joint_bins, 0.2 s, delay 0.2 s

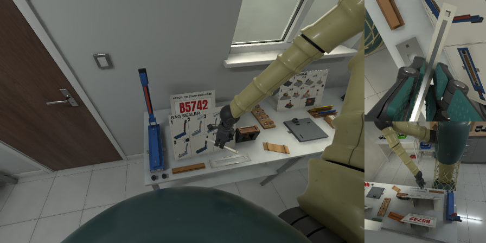R joints 133 29 9 132 -90 -27 22, 517 -272 178, -1 -2 -100, 80 -60 1, 13. Torso joints 803. Base. Head -8 49. Camera 127 -8 849, 65 -9 -76, -13 -99 0

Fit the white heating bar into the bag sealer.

124 111 146 128 134 127 157 17 128 128 128 128 128 128
